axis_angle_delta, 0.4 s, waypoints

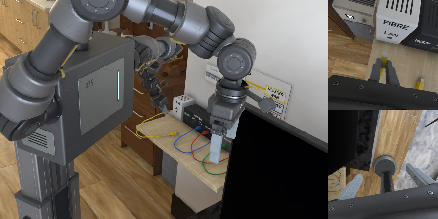R 521 -76 1331, 0 0 -100, 0 -100 0, 110. L -50 818 864, 22 45 -87, 90 -45 0, 14. Base. Camera 700 -788 1781, -38 81 -46, 89 45 6

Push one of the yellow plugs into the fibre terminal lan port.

right position: 0.0 0.0 0.0; rotation: -0.03 -1.00 0.02 0.1
left position: 1.1 1.7 -0.8; gripper: 0.0
